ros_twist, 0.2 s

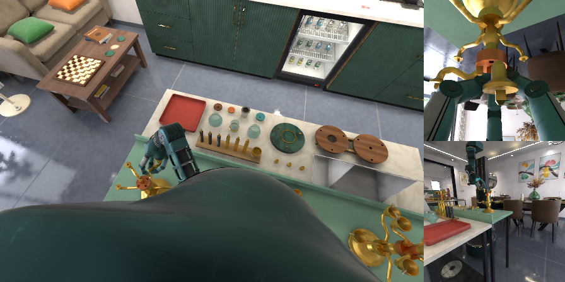R 246 316 1022, -55 26 -79, -74 -59 32, 9, tips 0 -7 153, 8 5 154, -18 11 153. Base. Camera 91 19 1719, 44 13 -89, 28 -96 0

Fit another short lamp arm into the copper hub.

twist: {linear: {x: -0.012, y: 0.011, z: -0.008}, angular: {x: 0.03, y: 0.01, z: 0.05}}
gripper: {position: 0.000}
thumb: {thumb_x: 0.000, thumb_y: 0.000, thumb_z: 0.000}
index: {index_x: 0.000, index_y: 0.000, index_z: 0.000}
middle: {middle_x: 0.000, middle_y: 0.000, middle_z: 0.000}
cmd_vel: {linear: {x: 0.000, y: 0.000}, angular: {z: 0.00}}
